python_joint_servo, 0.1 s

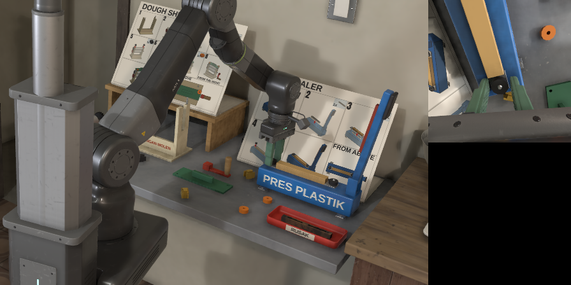R joints 23 52 71 0 57 90, 570 -291 82, 0 1 -100, -91 40 0, 32. Torso joints 461. Base. Camera -1113 -569 866, 88 24 -40, 30 -95 10
arm.servo_j([0.408, 0.907, 1.241, 0.004, 0.995, 1.577])
arm.gripper.move(0.032)
torso.move(0.461)
base.move(0.000, 0.000, 0.000)

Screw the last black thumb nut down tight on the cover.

arm.servo_j([0.406, 0.909, 1.237, 0.003, 1.000, 1.134])
